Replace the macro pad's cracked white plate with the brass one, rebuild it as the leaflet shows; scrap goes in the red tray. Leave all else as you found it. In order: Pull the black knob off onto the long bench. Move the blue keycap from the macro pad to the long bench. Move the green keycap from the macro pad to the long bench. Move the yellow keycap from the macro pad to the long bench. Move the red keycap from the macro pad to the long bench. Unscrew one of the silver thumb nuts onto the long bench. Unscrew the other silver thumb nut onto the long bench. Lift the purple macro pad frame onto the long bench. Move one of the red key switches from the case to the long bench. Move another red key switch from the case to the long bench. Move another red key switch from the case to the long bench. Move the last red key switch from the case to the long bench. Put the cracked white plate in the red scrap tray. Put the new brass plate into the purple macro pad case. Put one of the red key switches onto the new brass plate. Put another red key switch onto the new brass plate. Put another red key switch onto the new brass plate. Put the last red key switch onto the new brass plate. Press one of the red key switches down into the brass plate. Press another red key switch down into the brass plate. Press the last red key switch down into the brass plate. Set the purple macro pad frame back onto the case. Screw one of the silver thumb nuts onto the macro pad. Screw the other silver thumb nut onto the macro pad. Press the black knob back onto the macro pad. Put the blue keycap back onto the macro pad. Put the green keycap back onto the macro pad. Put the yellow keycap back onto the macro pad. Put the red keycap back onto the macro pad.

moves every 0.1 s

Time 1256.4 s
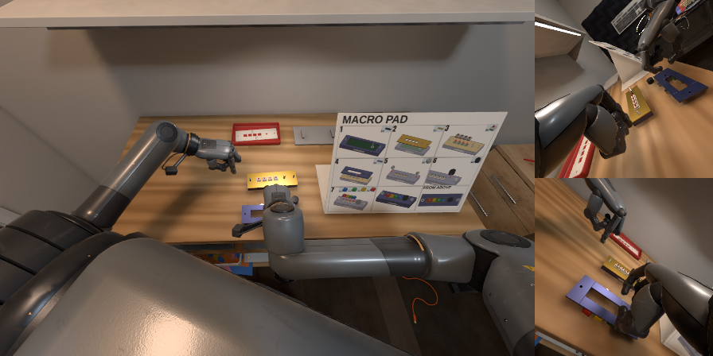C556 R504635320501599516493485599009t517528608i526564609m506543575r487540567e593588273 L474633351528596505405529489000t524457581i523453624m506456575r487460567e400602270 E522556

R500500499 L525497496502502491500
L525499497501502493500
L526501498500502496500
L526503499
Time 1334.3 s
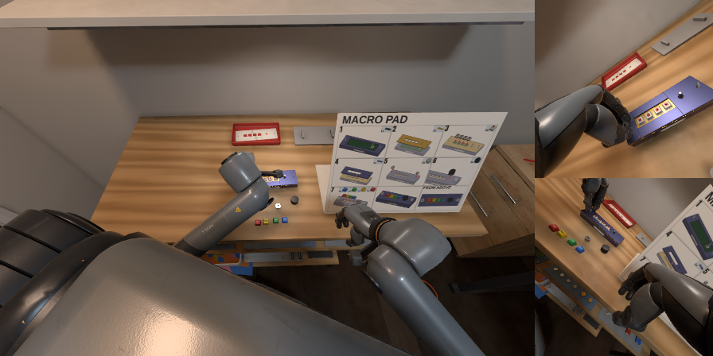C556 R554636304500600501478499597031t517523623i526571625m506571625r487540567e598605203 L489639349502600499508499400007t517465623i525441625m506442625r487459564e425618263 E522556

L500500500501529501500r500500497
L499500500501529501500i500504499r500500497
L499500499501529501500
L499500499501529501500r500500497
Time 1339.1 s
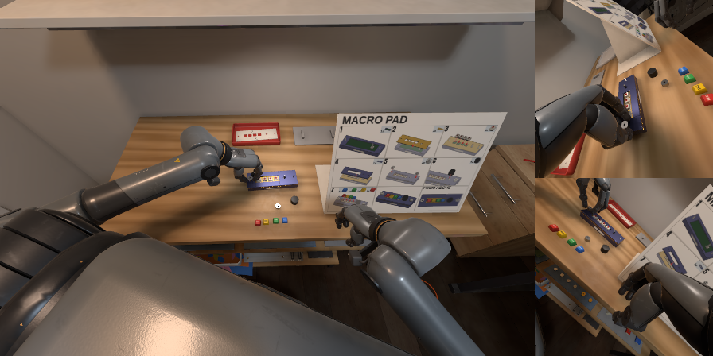C556 R554636304500600501478499597031t517523623i526571625m506571625r487540567e598605203 L487639347500600503411501454013t517468623i525439624m506438625r487458559e392589282 E522556

L501499500499454498500r500501502e524545460
L501500500499454499500r500502504
L501500500499454499500
L501500500499454499500i500500501
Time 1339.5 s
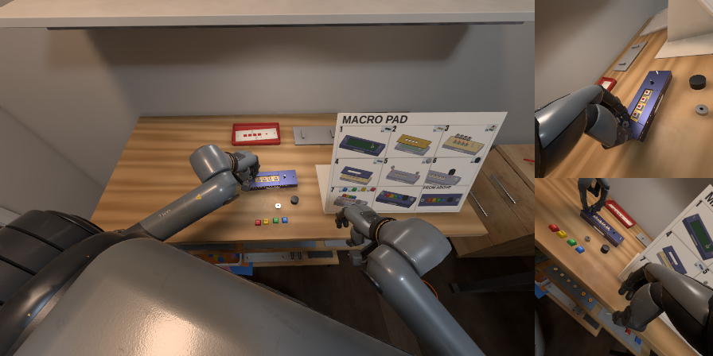C556 R554636304500600501478499597031t517523623i526571625m506571625r487540567e598605203 L488638348501600500459501409013t517468623i525439624m506438625r487460562e405607267 E522556

L502501500499454499500r500500501
L502500501499454499500
L502500501499459500500
L502500501499469500500i500500499r500500501
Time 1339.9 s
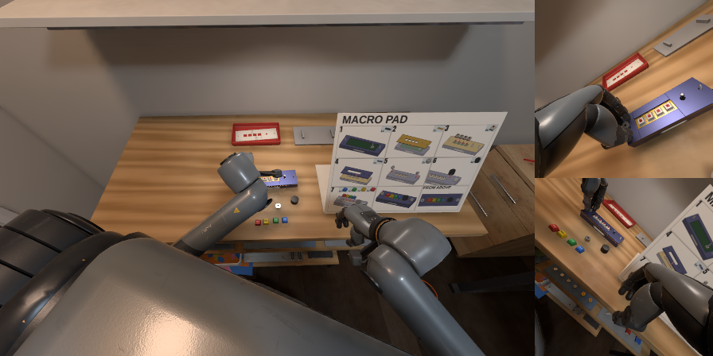C556 R554636304500600501478499597031t517523623i526571625m506571625r487540567e598605203 L488638350504600500520499402013t516468623i525439625m506438625r487459563e426619263 E522556

L501500500499481500500
Lt501500500
hold
hold
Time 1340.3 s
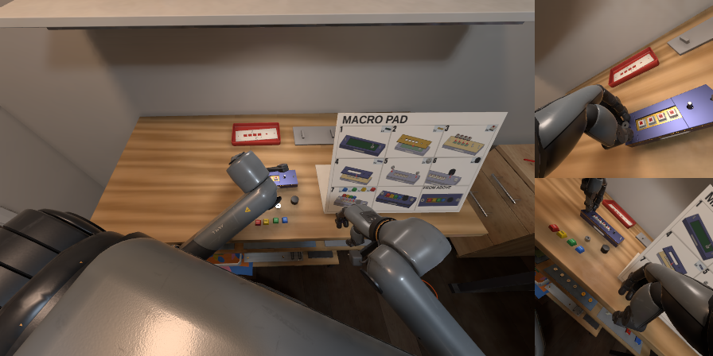C556 R554636304500600501478499597031t517523623i526571625m506571625r487540567e598605203 L488638350504600500531499405013t517469623i525439624m506438625r487459564e432620263 E522556

Li500499500r500500503
Lt500495500i500503500m500505500
hold
Lm500505500
Lt500501500i500504501m500500499
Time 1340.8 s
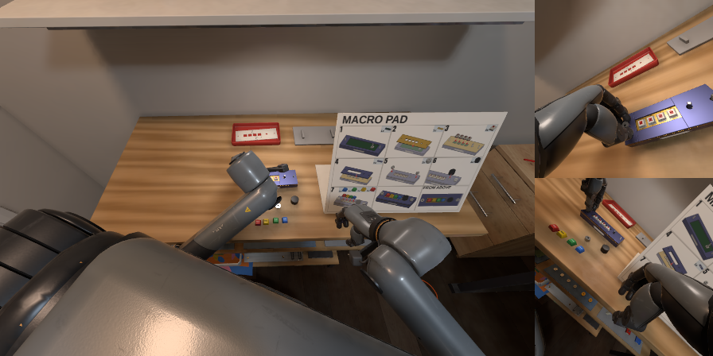C556 R554636304500600501478499597031t517523623i526571625m506571625r487540567e598605203 L488638350503600500531499405009t517467624i525441624m506441625r487459567e432621263 E522556

L500500500500503500500t500496499i500501500m500502499
L500501500500509500500t500492498i500502499m500504498r500500498
L499501500501517501500t501489497i500502498m500506498r500500497
L499500500501524501500i500503498m500505498
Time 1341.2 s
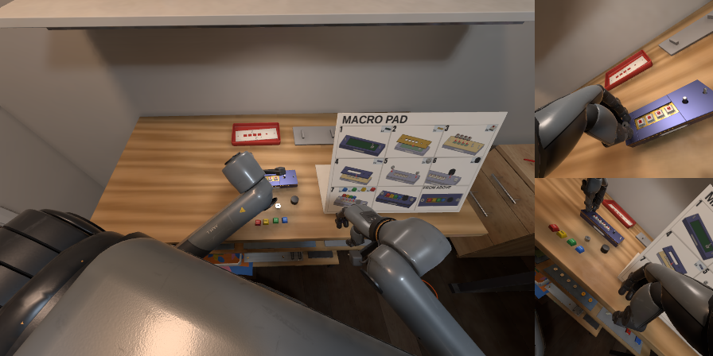C556 R554636304500600501478499597031t517523623i526571625m506571625r487540567e598605203 L488639349503600500518499402008t517466624i525441624m506442625r487459565e428619263 E522556

L499500500501528501500t501489497r500500497
L499500500501529501500t500490497i500504499r500500497
L499500500501530501500
L499500500501530501500r500500497
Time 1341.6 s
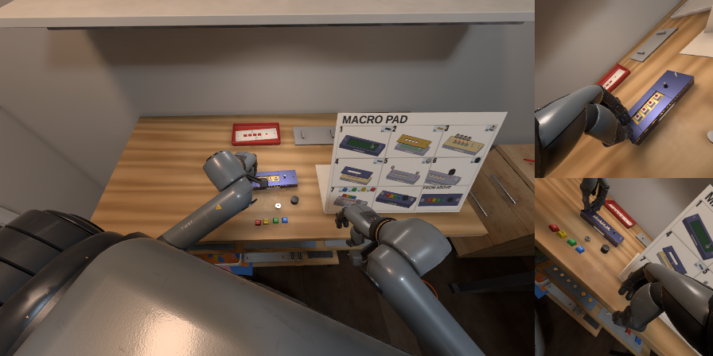C556 R554636304500600501478499597031t517523623i526571625m506571625r487540567e598605203 L488639348501600500481500402007t517465624i525441624m506442625r487459562e415613264 E522556

L499500500501529501500
L499500501501529501500
L499500501501530501500m500505498r500499497
L499500501501530501500
